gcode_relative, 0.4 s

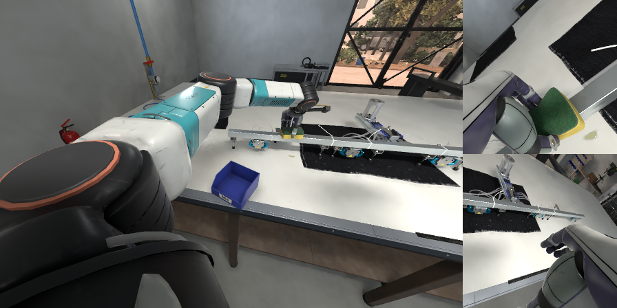R 623 9 347, 0 0 -100, 100 0 0, 93, tips 15 -10 122, 21 103 119, 4 105 123, -13 105 119, -28 101 98. L 672 465 136, 0 0 -100, -66 -75 0, 44, tips 16 -14 123, 21 -73 124, 4 -72 123, -13 -68 120, -28 -68 107. Camera 97 73 500, 41 67 -62, 85 -53 0

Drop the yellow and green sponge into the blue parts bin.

T2 G91 G1 X19.7 Y-16.7 Z0.0 A0.0 B0.0 C0.0 S28.9
